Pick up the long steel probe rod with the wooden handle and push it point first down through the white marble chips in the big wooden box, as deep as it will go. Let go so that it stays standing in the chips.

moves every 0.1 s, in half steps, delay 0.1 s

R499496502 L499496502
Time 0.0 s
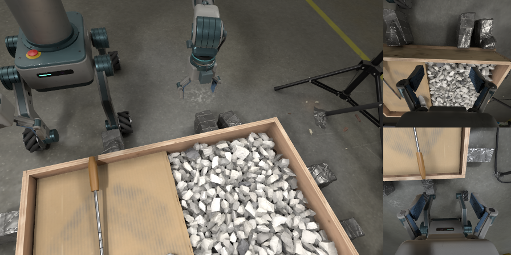C557 R406623318500600500404500471096e327580325 L514635373500600500596500529096e507583453

L486496496498500499500
L468498488495500498497
R498498499 L452500481489500495500
L438502477486500496500
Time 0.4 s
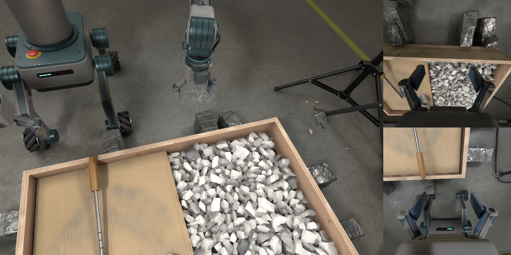C557 R406623318500600500404500471096e327580325 L509635372501600497596500529093e506585453

L427502472484500497500
L418504464482500496495
L411508459481500494500
L407510459479500493496
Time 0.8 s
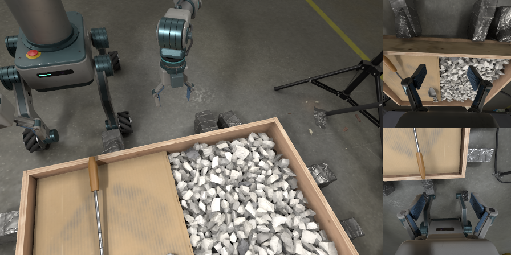C557 R406623318500600500404500471096e327580325 L493637364505599485596500529088e501591452

L403512457476500494500
R499496502 L400512454475500493497
L398514453475500493500
L398518453475502493496
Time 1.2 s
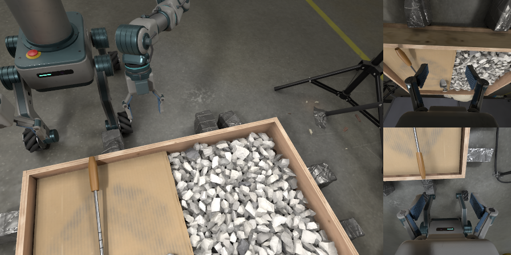C557 R406623318500600500404500471096e327580325 L469641353511594467596500529081e487605446

L403520453473502492500
L411520454473500492497
L419522456473500492500
L426524459473500492497
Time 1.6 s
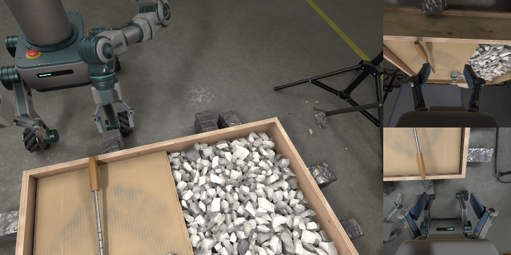C557 R406623318500600500404500471096e327580325 L452645343515586451596500529074e475612443

L436526461473500492500
L448528464475500493497
L458530466476502494500
L468528468476502494500
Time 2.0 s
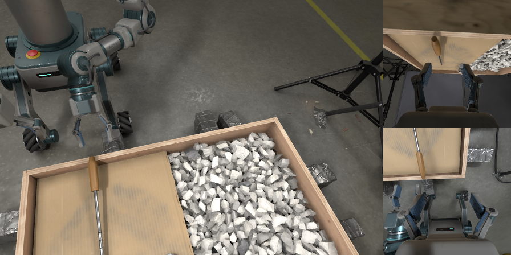C557 R406623318500600500404500471096e327580325 L437652333520572434596500529068e460617442

L475526472477500492500
L482526477479500493496
L489524480485500495500
L496524483488500497500
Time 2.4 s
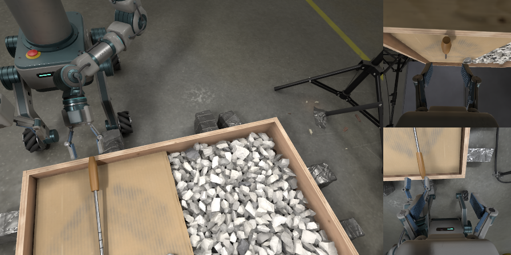C557 R406623318500600500404500471096e327580325 L433657328523562425596500529064e454619442

L501520487490500498500
L501516492e503500488
L502508496e507500488
Le503500493
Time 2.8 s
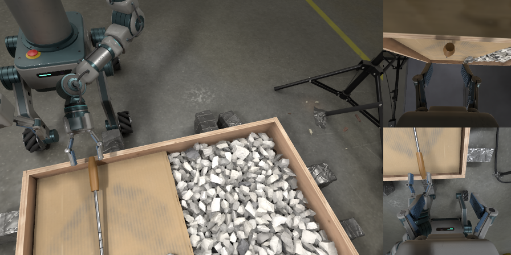C557 R406623318500600500404500471096e327579325 L433661325524557421596500529064e452619440

hold
hold
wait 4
L499494502
hold
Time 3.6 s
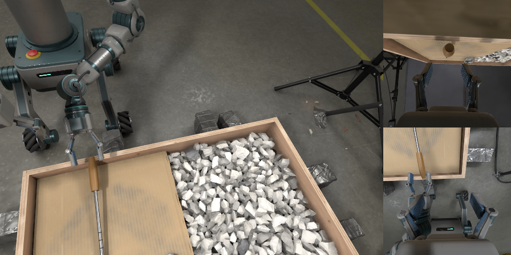C557 R406623318500600500404500471096e327579325 L433661325524557421596500529064e452619440

hold
L500500500500500500497
L502506496
L504512491500500500497
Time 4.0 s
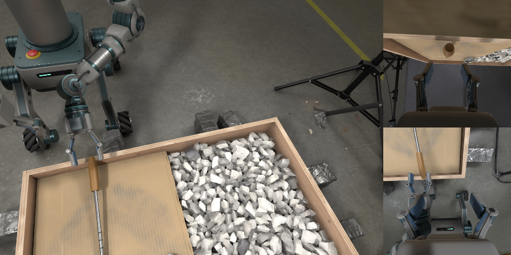C557 R406623318500600500404500471096e327579325 L433661325524557421596500529061e452619440

L506516485
L508522482
L506526481
L506528481500500500495
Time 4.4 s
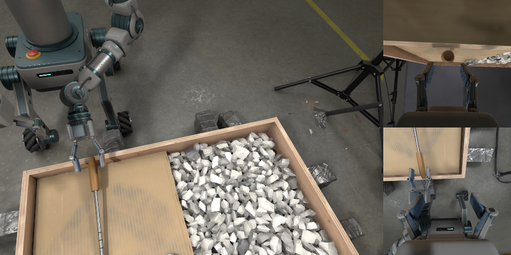C557 R406623318500600500404500471096e327579325 L435666321524557422596500529059e452619437

L507528479
L506526481
L505518485
L504512491
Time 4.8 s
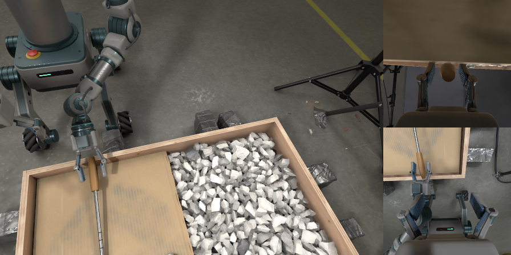C557 R406623318500600500404500471096e327579325 L436673317524557421596500529054e450620432

L502506496
hold
hold
L499496502500502500460
L499498502500502500460
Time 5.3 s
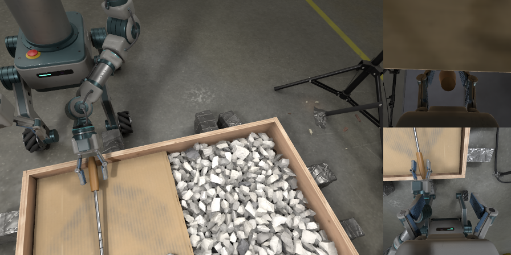C557 R406623318500600500404500471096e327579325 L436675316524557422596500529054e449620431

L500498500500500500460
L500496500500500500460
L500496500500500500500
hold
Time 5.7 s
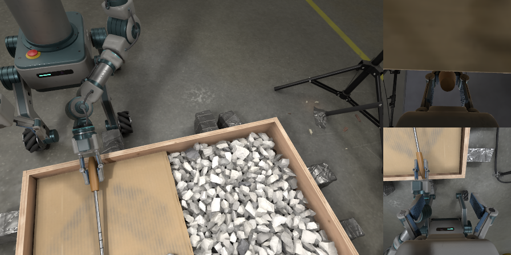C557 R406623318500600500404500471096e327579325 L436675316523557421596500528028e450620431

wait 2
L503482503
L507466505502500501500
L510450507506500501500e528496501
L514440508508500501500e536494498
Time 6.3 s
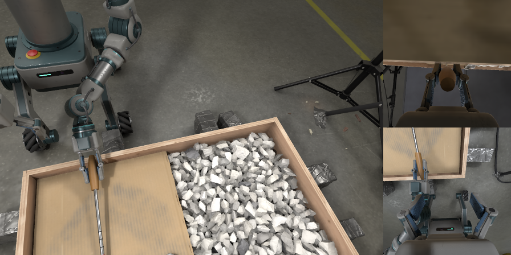C557 R406623318500600500404500471096e327579325 L437672316523558422596500529028e451620431

L523430508510500502500e539492495
L529422508514500504500e545490492
L532420507517506505500e558486482
L533422506517516505500
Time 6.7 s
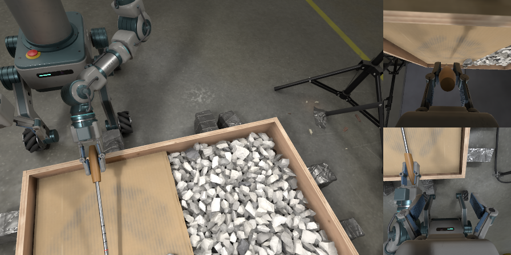C557 R406623318500600500404500471096e327579325 L442658318521566428596500528028e460618431

L535426505518522504500
L539430506519522502500
L541436507519524502500
L539440506517526501500
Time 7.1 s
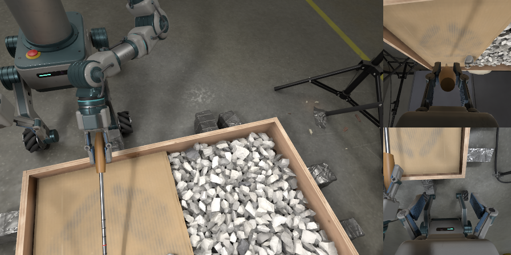C557 R406623318500600500404500471096e327580325 L450641320508578437599500512028e480610426

L540442504515526500500
L540446502515526500500
L542450499516526498500
L542452499517526496500
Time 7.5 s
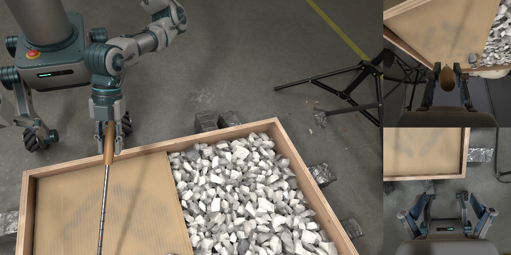C557 R406623318500600500404500471096e327580325 L459630321495585448600500491028e493601420

L542454499517526496500
L541456501515526496500
L541458501515528496500
L542460503513528495500
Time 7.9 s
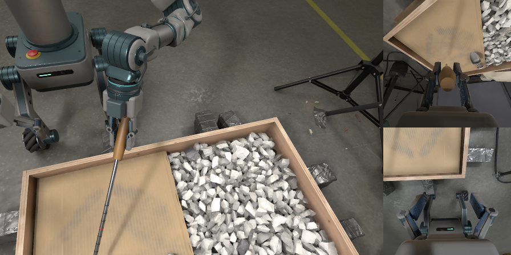C557 R406623318500600500404500471096e327580325 L466622321489591459596500473028e500594415

L542462503514528493500
L545462502514528493500
L543464501512528492500
L543464501513526490500
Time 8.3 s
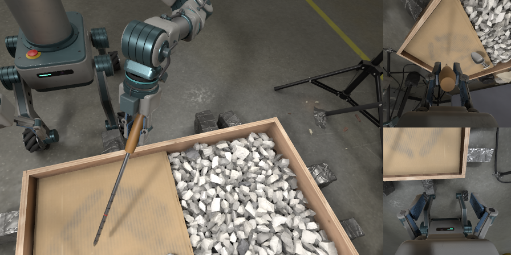C557 R406623318500600500404500471096e327580325 L477614321485596475587501450028e507584409

L543466501513526490500
L544468500511528490500
L546470500509528489500
L548468501510528487500
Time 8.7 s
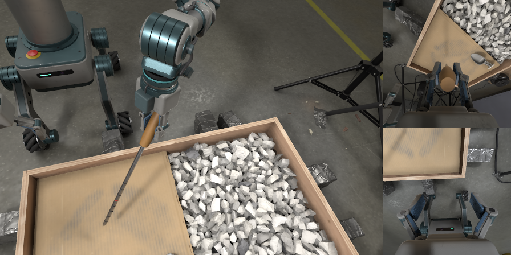C557 R406623318500600500404500471096e327580325 L486609321487598486576501435028e509578404

L549468502510528487500e515456476
L548470501510528487500e517450481
L550470500508526486500e516450483
L550472500506526485500e514454484
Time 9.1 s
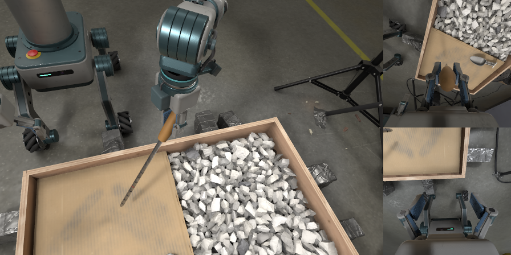C557 R406623318500600500404500471096e327580325 L497603321494600496560501420028e512569400

L550478500506528485500e506466485
L552478501507528484500
L554478502505526483500
L557480499505526483500
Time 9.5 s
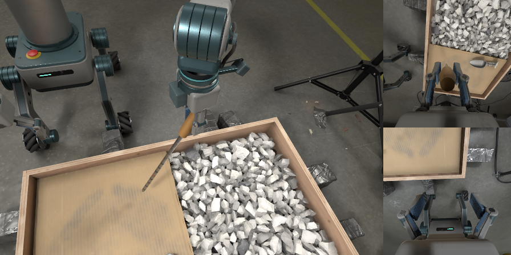C557 R406623318500600500404500471096e327579325 L509599321505600503542500409028e514561398

L558482497506526481500
L558484497504524480500
L561484496503524479500
L565486496503524479500
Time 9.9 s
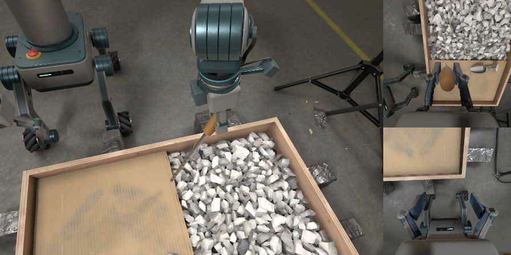C557 R406623318500600500404500471096e327579325 L524596321522598505522500402028e516556397

L566488494502522477500
L568490495502522477500
L557494495501518478500
L549496493498514479500
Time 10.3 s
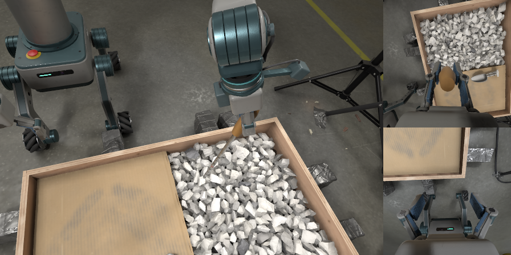C557 R406623318500600500404500471096e327579325 L537595319536593503507501400028e516554398

L544498493498512484500
L544498495498510490500
L535498496498508495500
L527498499499506497500
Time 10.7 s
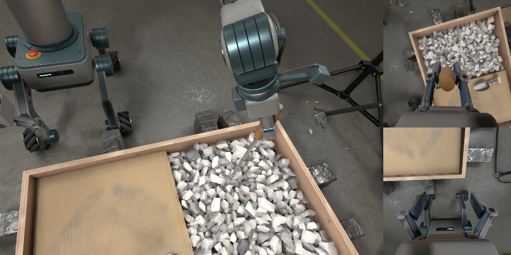C557 R406623318500600500404500471096e327579325 L548596318546589499497500400028e517553399

L513498499
hold
hold
hold
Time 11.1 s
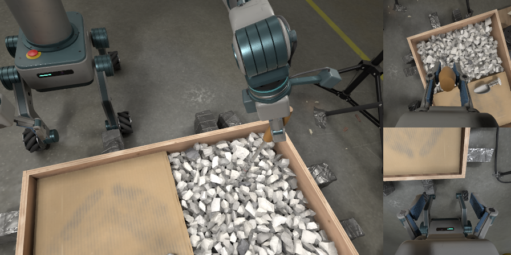C557 R406623318500600500404500471096e327579325 L552596317547588497494500400028e517553399

hold
hold
L495492502
hold
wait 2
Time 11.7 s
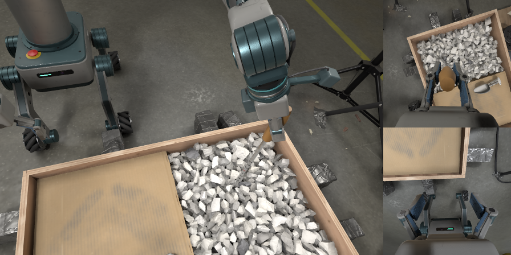C557 R406623318500600500404500471096e327579325 L551596317547588497494500400028e517553399

L499500502
L503506503
L507514505
L507518505
L505522504
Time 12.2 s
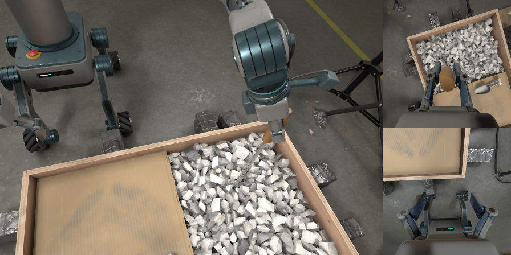C557 R406623318500600500404500471096e327579325 L552599318547588497494500400028e517554399

L501522503
L499522502
L497520501
L499516502
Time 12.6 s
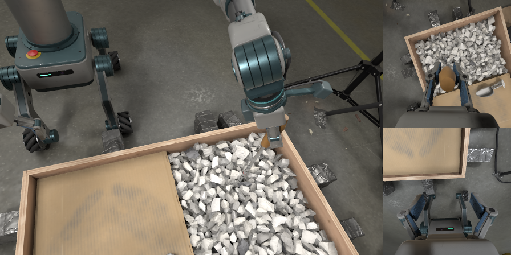C557 R406623318500600500404500471096e327579325 L553605318547588497494500400028e516556400

L499514502
L499514502
L497512501
L497510501
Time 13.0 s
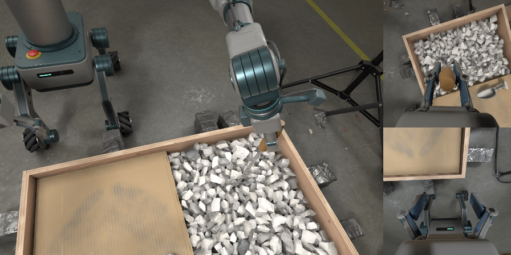C557 R406623318500600500404500471096e327579325 L554610318547588497495500400028e516558400

L497510501
L497508501
L497508503
L497508503e495502491
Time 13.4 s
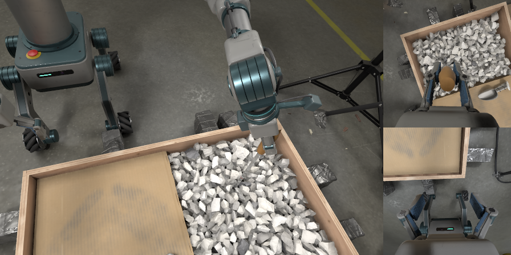C557 R406623318500600500404500471096e327579325 L554613318547588497494500400028e515560399

L497508503e496502489
L499506502
L497506501
hold
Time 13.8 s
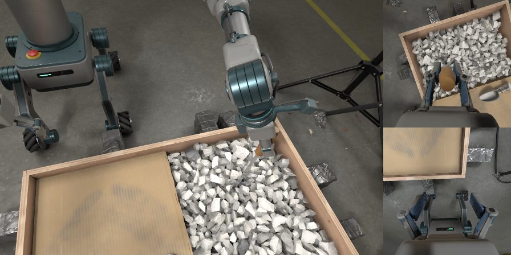C557 R406623318500600500404500471096e327580325 L554616318547588497495500400028e515560399

hold
L499494502
hold
hold
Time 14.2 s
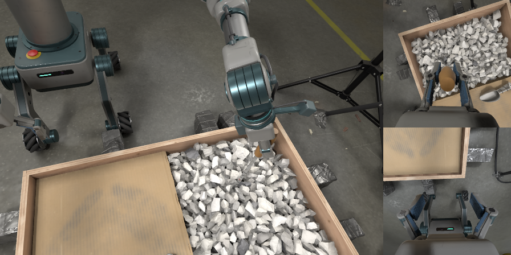C557 R406623318500600500404500471096e327579325 L553617318547588497494500400028e515560399

hold
hold
hold
hold
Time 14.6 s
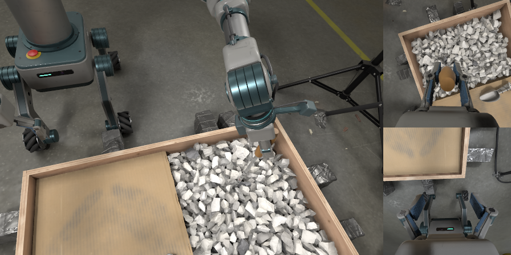C557 R406623318500600500404500471096e327579325 L553617318547588497494500400028e515560399

hold
hold
hold
hold
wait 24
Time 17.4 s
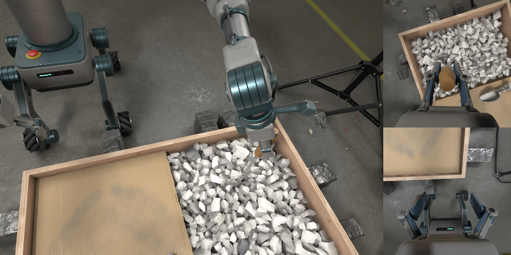C557 R406623318500600500404500471096e327579325 L553617318547588497494500400028e515560399

hold
hold
hold
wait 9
L497498501
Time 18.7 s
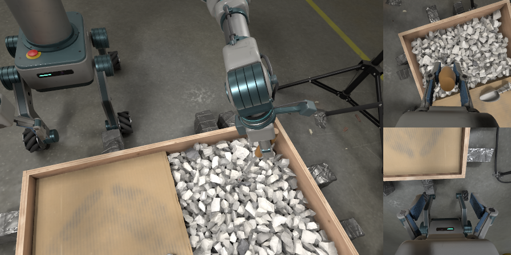C557 R406623318500600500404500471096e327579325 L553617318547588497494500400028e515560399

L497502501
L497504501
L499506502
L499504502
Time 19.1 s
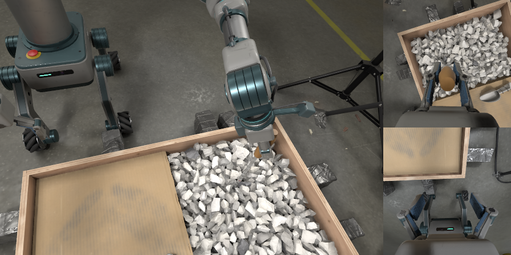C557 R406623318500600500404500471096e327579325 L553618318547588497494500400028e515561399

L497506501
L497508501
L499510502
hold
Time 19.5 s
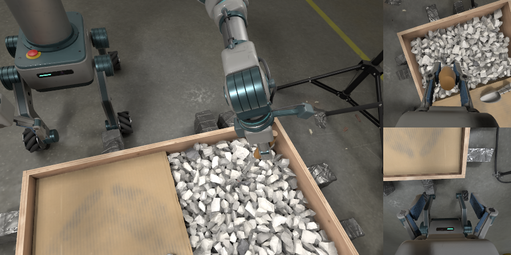C557 R406623318500600500404500471096e327579325 L553619318547588497495500400028e514561398

hold
hold
hold
hold
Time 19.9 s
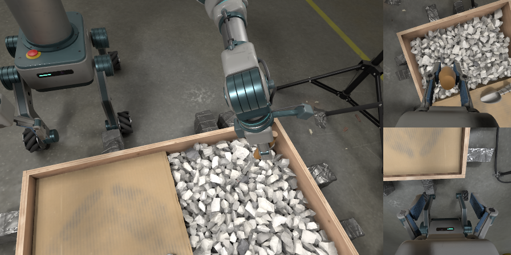C557 R406623318500600500404500471096e327580325 L554620318547588497495500400028e514561398

hold
hold
hold
hold
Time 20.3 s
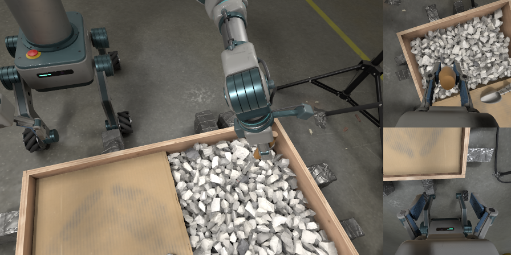C557 R406623318500600500404500471096e327580325 L554620318547588497495500400028e514561398

hold
hold
hold
hold
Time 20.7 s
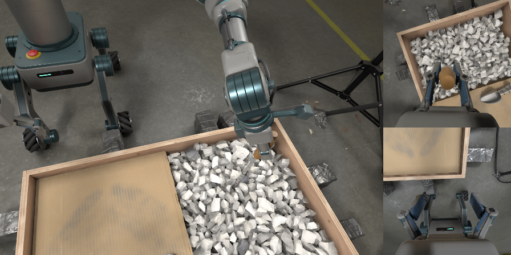C557 R406623318500600500404500471096e327580325 L554620318547588497495500400028e514561398

hold
hold
hold
hold
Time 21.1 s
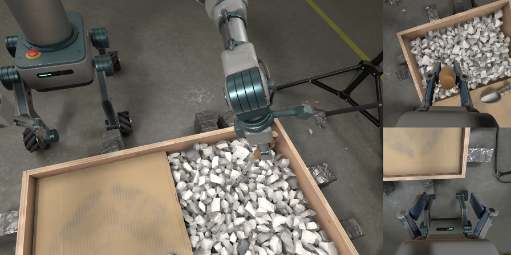C557 R406623318500600500404500471096e327579325 L554620318547588497495500400028e514561398

hold
hold
hold
hold
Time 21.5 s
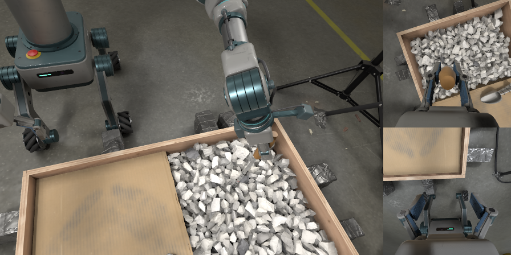C557 R406623318500600500404500471096e327579325 L554620318547588497495500400028e514561398

hold
hold
hold
hold
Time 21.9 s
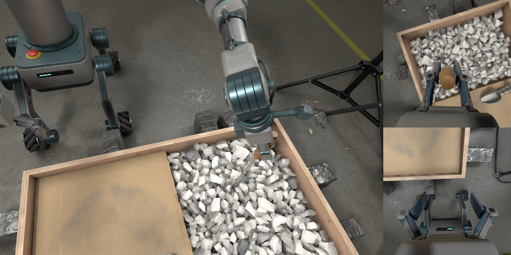C557 R406623318500600500404500471096e327579325 L554620318547588497495500400028e514561398

hold
hold
hold
hold
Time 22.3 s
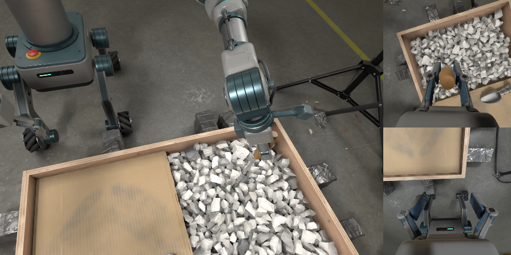C557 R406623318500600500404500471096e327579325 L554620318547588497495500400028e514561398

hold
hold
hold
hold
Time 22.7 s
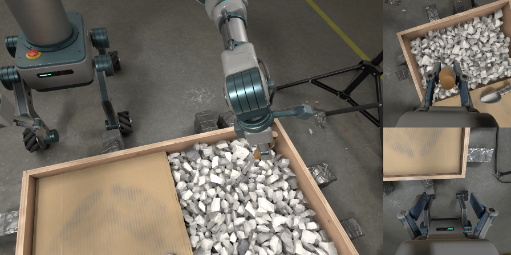C557 R406623318500600500404500471096e327579325 L554620318547588497495500400028e514561398

hold
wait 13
L495506502
L493510501
L495512502
